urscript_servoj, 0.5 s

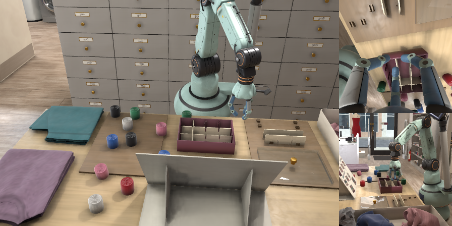R joints -26 -1 120 -4 53 67, 312 160 134, -2 2 -100, 78 -63 -3, 30, tips 0 -23 146, 20 11 147, -20 11 147. Torso joints 180. Base. Camera 1454 -8 822, -85 -10 -52, -12 99 -1
servoj([-0.4580, -0.0210, 2.0887, -0.0699, 0.9194, 1.1723])
rq_move(202)
set_thumb([0.000, -0.023, 0.146])
set_index([0.020, 0.011, 0.147])
set_middle([-0.020, 0.011, 0.147])
set_torso([0.180])
set_base([0.000, 0.000, 0.0000])

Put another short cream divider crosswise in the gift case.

servoj([-0.6585, 0.0654, 1.9982, -0.1208, 0.9337, 1.0525])
rq_move(201)
set_thumb([0.000, -0.023, 0.147])
